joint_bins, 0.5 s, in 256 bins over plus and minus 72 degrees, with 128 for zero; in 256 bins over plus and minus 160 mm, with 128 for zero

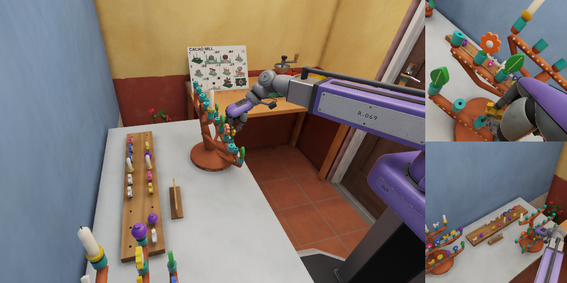R joints 60 85 66 39 -69 -73, 445 -449 967, 7 1 -100, 100 6 7, 0, tips 16 39 121, 16 63 122, 7 32 70, -8 29 64, -17 31 56. Torso joints 710. Base. Camera 683 267 1468, -17 -78 -60, -98 18 4

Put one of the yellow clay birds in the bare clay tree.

128 126 130 129 130 126 0 128 128 128 128 128 128 128 128 128 128 128 128 128 128 128 128 128 128 128
